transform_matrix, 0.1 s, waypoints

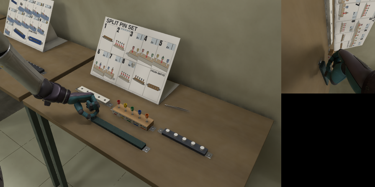R 515 261 24, 20 -74 -64, 97 26 0, 0, tips 17 40 107, 19 51 109, 6 43 67, -10 40 60, -21 40 54. Base. Camera 181 -442 725, 50 62 -61, 78 -63 0
matrix: -0.166 0.966 0.199 0.515 0.617 0.259 -0.743 0.261 -0.769 0.000 -0.639 0.024; gripper: 0.000; thumb: 0.017 0.040 0.107; index: 0.019 0.051 0.109; middle: 0.006 0.043 0.067; ring: -0.010 0.040 0.060; little: -0.021 0.040 0.054
base: 0.000 0.000 0.000

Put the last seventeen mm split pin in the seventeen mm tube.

matrix: -0.163 0.966 0.199 0.527 0.616 0.257 -0.744 0.257 -0.770 0.001 -0.638 0.066; gripper: 0.001; thumb: 0.018 0.044 0.105; index: 0.020 0.046 0.106; middle: 0.006 0.044 0.065; ring: -0.010 0.041 0.059; little: -0.021 0.040 0.053
